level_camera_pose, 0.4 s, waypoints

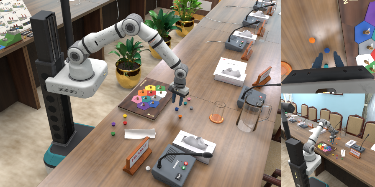R 253 1045 1337, 0 100 1, -80 -1 60, 36. Base. Camera 1105, 2 59 81, 100 -3 0
R563761584500600501420499560036 B500500500

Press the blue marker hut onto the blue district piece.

R564765584501600501421500562036
